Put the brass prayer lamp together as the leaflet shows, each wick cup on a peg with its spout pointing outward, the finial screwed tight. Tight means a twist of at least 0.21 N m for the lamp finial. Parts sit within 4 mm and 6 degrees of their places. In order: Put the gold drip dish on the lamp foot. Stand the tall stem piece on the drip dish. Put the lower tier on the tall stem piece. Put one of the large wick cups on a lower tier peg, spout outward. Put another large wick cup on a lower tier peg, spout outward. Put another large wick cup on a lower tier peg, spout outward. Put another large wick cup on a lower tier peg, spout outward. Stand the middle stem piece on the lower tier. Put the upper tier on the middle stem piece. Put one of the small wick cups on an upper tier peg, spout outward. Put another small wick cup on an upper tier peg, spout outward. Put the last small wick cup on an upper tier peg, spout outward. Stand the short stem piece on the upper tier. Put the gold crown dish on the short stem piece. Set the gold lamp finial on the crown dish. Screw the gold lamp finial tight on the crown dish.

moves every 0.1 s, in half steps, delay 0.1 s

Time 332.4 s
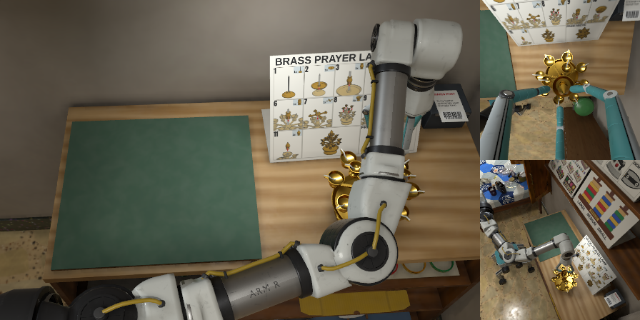C557 R582722405500600500593500462049t500469700i527515699m474515699e546682326

R510504497500352500500e498496510
R510504497500354500500e498492507
R507504497500378500500e497494505
R502500496500420500500e498496507
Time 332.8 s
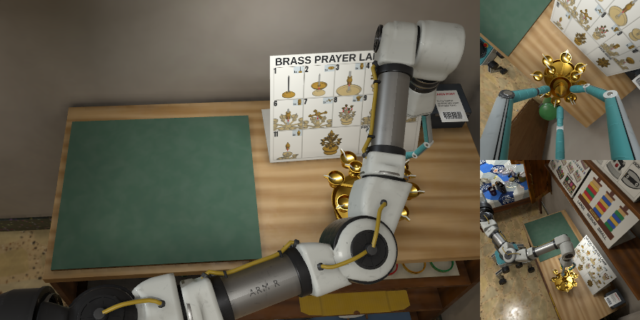C557 R584724405500600499591500541049t500469700i527515699m474515699e546682326

R499500496500460500500
R497498497
hold
hold
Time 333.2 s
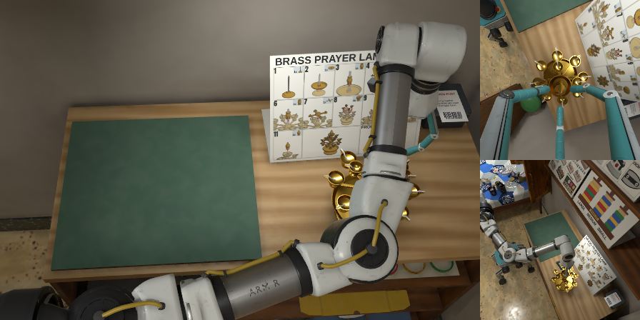C557 R585724405500600499572500570049t500469700i527515699m474515699e546681326

hold
R493508498t500503499i498499500m502499500
R493518498t500504499i496498500m503498500
R493532498t500512497i487492497m513492497
R493538498t500500501i499500500m500499500
